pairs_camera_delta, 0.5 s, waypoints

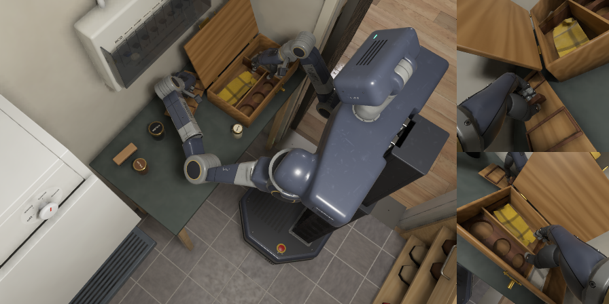R 152 -300 1369, 7 41 91, -88 -40 24, 51, tips 21 40 124, 21 106 124, 4 107 125, -13 107 122, -28 103 103. L -160 -236 1412, -8 33 94, -41 85 -33, 8, tips 16 -34 124, 21 -57 125, 4 -56 125, -12 -56 121, -27 -53 109. Base. Camera 2120, 3 -36 -93

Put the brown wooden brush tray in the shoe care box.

R: position x=+0 y=+0 z=+0 thumb thumb_x=+0 thumb_y=+0 thumb_z=+0 index index_x=+0 index_y=+0 index_z=+0 middle middle_x=-1 middle_y=-1 middle_z=+0 ring ring_x=+0 ring_y=+0 ring_z=+0 little little_x=+0 little_y=+1 little_z=+0 | L: position x=+1 y=+91 z=-96 rotation rx=+0.9 ry=-8.0 rz=-20.5 grip=-8 thumb thumb_x=+1 thumb_y=-26 thumb_z=-11 index index_x=-1 index_y=+17 index_z=-7 middle middle_x=+1 middle_y=+9 middle_z=-4 ring ring_x=+0 ring_y=+1 ring_z=+0 little little_x=+0 little_y=+0 little_z=+0 | base forward=+0 left=+0 turn_left=+0.0
